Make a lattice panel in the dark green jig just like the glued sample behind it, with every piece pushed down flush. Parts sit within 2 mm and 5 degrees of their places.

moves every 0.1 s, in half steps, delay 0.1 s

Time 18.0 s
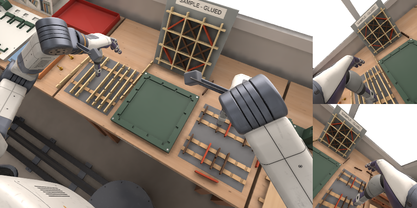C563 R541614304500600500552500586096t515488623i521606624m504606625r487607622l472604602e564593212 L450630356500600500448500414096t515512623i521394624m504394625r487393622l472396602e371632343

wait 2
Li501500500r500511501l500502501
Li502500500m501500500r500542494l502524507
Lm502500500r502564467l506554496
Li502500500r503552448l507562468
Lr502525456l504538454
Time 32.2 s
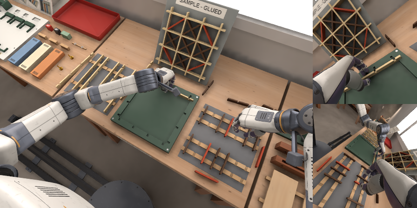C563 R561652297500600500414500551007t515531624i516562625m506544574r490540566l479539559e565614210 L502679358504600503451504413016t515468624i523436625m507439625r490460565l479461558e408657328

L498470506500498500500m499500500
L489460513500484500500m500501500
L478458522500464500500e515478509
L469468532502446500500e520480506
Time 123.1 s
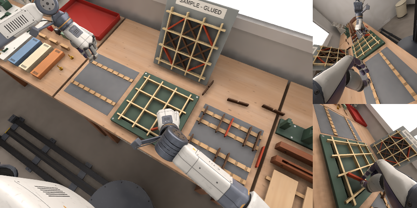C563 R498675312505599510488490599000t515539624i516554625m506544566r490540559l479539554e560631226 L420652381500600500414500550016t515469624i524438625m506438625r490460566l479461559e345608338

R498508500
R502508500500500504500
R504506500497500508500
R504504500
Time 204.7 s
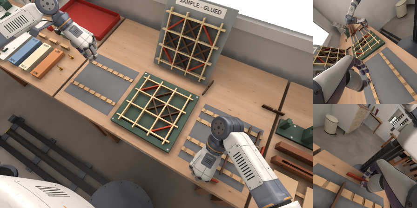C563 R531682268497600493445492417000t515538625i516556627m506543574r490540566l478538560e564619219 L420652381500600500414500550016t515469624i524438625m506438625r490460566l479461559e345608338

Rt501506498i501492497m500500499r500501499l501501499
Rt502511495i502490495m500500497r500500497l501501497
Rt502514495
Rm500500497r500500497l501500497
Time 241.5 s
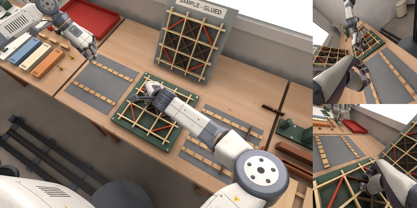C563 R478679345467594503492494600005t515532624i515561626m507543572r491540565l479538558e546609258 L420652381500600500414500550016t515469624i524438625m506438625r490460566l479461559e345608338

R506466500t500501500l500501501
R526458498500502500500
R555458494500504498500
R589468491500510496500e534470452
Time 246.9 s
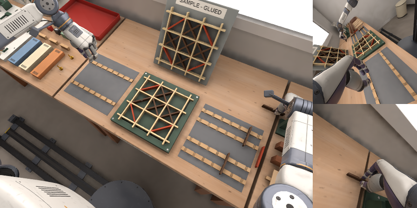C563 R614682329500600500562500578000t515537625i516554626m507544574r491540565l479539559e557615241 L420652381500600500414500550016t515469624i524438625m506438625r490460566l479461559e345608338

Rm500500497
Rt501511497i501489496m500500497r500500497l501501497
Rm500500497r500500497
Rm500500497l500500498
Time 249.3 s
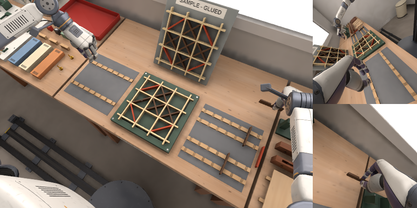C563 R599669328501600500556500583000t515538624i516554626m507544566r491540559l480538554e561602231 L419652381500600500414501550016t515469624i524438625m506438625r490460566l479461559e345608338

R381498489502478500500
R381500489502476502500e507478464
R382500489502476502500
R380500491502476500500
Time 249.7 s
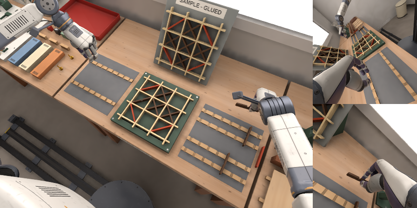C563 R576668326501600502543498590000t515540624i517551625m507544566r491540559l480538554e563598223 L420652381500600500413500550016t515469624i524438625m506438625r490460566l479461559e345609338

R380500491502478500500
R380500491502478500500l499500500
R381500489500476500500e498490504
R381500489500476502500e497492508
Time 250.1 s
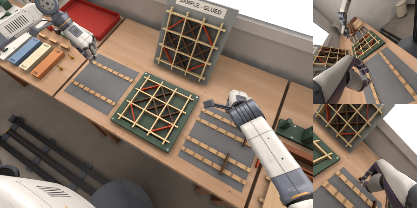C563 R553668325501600503529497596000t515540624i517551625m507544566r491540558l479538554e563597222 L420652381500600500413500550016t515469624i524438625m506438625r490460566l479461559e345609338

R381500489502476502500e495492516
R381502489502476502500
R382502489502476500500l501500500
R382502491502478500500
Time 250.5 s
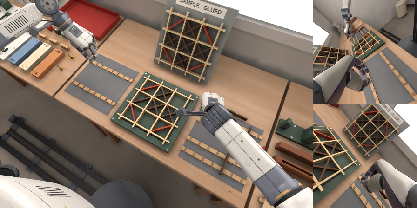C563 R529668323500600504513496599000t515540624i517551625m507544566r491540558l479538554e562596226 L420652381500600500414500550016t515469624i524438625m506438625r490460566l479461559e345608338

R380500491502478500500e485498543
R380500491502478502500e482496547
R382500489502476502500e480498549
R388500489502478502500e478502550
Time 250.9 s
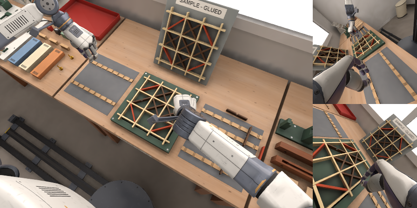C563 R506668322499600506498494600000t515540624i517551625m507544566r491540558l479538554e559596235 L420652381500600500414500550016t515469624i524438625m506438625r490460566l479461559e345608338

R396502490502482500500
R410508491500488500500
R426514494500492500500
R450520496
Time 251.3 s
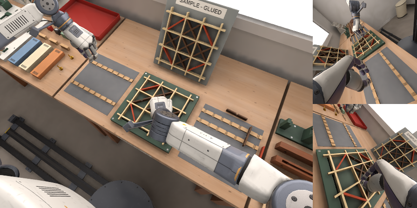C563 R487670321499600506488493599000t515540624i517551625m507544566r491540558l479538554e554598245 L420652381500600500414500550016t515469624i524438625m506438625r490460566l479461559e345609338

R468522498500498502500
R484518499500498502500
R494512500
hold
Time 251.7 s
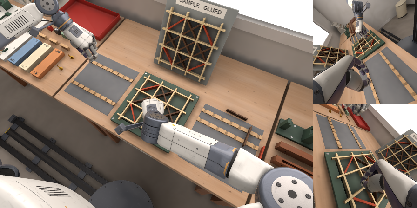C563 R483673321498600506487493599000t515540624i517551625m507544566r491540558l479538554e553601248 L420652381500600500414500550016t515469624i524438625m506438625r490460566l479461559e345609338

hold
hold
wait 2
R506490500t500492501i499510501m500500506r500500504l500500503
R518482501500502500500
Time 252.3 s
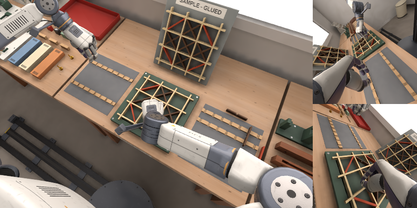C563 R483673321498600506487493599000t515540624i517552625m507544567r491540559l479538555e553601248 L420652381500600500414500550016t515469624i524438625m506438625r490460566l479461559e345609338

R544478503500508500500m500500503e514476471
R570482505500512500500m500500502r500500502l500500502
R594490507500520500500m499500502r500500502
R608496508500526500500
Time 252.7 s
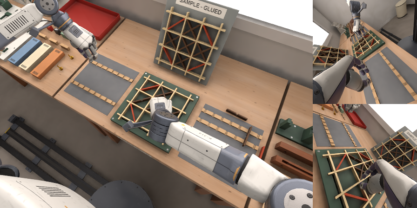C563 R495669321498600507494493600004t515533625i516561626m507544572r491540563l479538558e557598240 L419652381500600500413501550016t515469624i524438625m506438625r490460566l479461559e345609338

R614500509500530500500m500500502r500500502l500501501e526500444
R612500509500530500500e520496451
R610500508500530498500r499500502
R610500506500530498500m500500501
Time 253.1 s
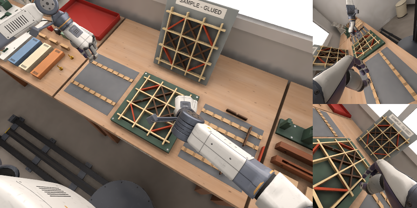C563 R517669322500600507515493599005t515533625i516561626m507543574r490540565l478539559e561598230 L420652381500600500413500550016t515469624i524438625m506438625r490460566l479461559e345609338

R612500509500530500500
R612500509502530500500e508502473
R614500509502530498500
R612500509500530498500
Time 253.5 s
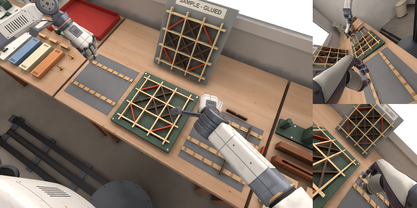C563 R540669324501600508534492594005t515533625i516561626m506543574r490540566l478539559e563599224 L420652381500600500413500550016t515469624i524438625m506438625r490460566l479461559e345608338

R610500508500530500500
R610500508500530500500
R604502508500528498500e500502500
R594508507500524498500e500502502
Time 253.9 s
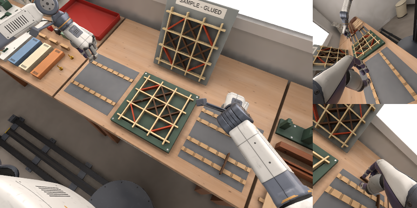C563 R561670324503600507552493585005t515533625i516561626m506543574r490540566l478539559e563600222 L420652381500600500414500550016t515469624i524438625m506438625r490460566l479461559e345608338

R576514506500518498500e500508504
R558524502500512500500e500510506
R534530503
R516528503
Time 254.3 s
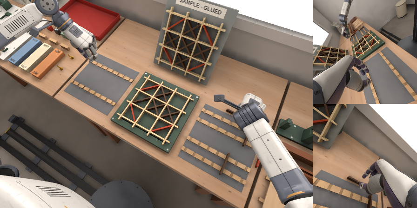C563 R573674325503600506560493580005t515533625i516561626m506543574r490540566l478539559e563602223 L420652381500600500414500550016t515469624i524438625m506438625r490460566l479461559e345608338

R502520502500502498500
R500512500
hold
hold
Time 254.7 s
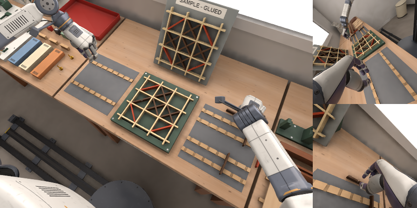C563 R574677325504600506561492579005t515533625i516561626m506543574r490540566l478539559e563603224 L420652381500600500413500550016t515469624i524438625m506438625r490460566l479461559e345608338

hold
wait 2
R504502496500504500500
R511506493500508502500
R508514495
